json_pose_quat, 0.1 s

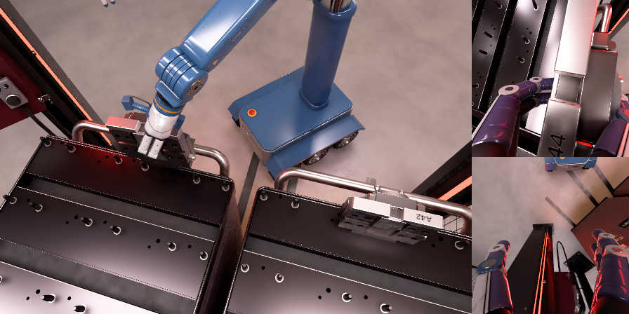R 665 -223 187, 0 0 -100, 0 100 0, 126, tips 0 -75 146, 12 74 147, -12 74 147. L 747 369 172, 51 -11 -85, -54 -81 -22, 62, tips 0 80 136, 12 2 133, -12 0 131. Camera 710 801 815, -17 -42 -89, -87 48 -6
{"right": {"position": [0.665, -0.223, 0.187], "rotation": [0.002, 0.000, -1.000, 0.001], "gripper": 0.126, "thumb": [0.000, -0.075, 0.146], "index": [0.012, 0.074, 0.147], "middle": [-0.012, 0.074, 0.147]}, "left": {"position": [0.747, 0.369, 0.172], "rotation": [0.028, -0.913, 0.306, -0.269], "gripper": 0.062, "thumb": [0.000, 0.080, 0.136], "index": [0.012, 0.002, 0.133], "middle": [-0.012, 0.000, 0.131]}}

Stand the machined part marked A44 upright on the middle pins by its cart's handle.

{"right": {"position": [0.666, -0.223, 0.188]}, "left": {"position": [0.779, 0.344, 0.180], "rotation": [0.038, -0.907, 0.314, -0.278], "gripper": 0.047, "thumb": [0.000, -0.024, 0.120], "index": [0.012, -0.009, 0.020], "middle": [-0.012, -0.011, 0.019]}}
